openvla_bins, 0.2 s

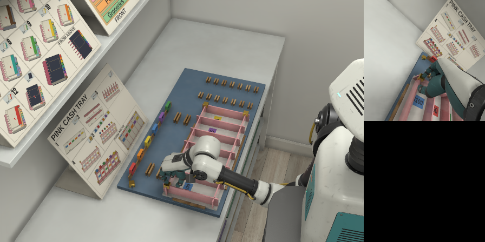R -33 207 1469, -3 70 72, -95 -25 21, 13, tips 15 27 124, 15 67 125, 7 43 73, -10 40 65, -22 39 59. Base. Camera 1261, -2 -71 -70

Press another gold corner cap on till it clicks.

127 123 124 128 128 128 38 128 128 128 128 128 128 128 128 128 128 128 128 128 128 128 128 128 128
